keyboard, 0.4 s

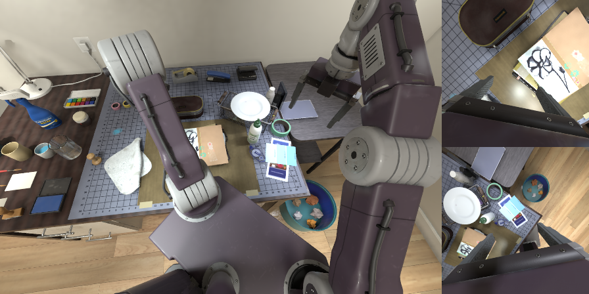R 269 398 352, 0 100 0, 78 0 -62, 110. L -252 625 466, -2 100 4, 70 5 -71, 110. Camera 727, 0 86 51, 100 0 0

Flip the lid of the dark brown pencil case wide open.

L> d22 w61 i6 e14 j3
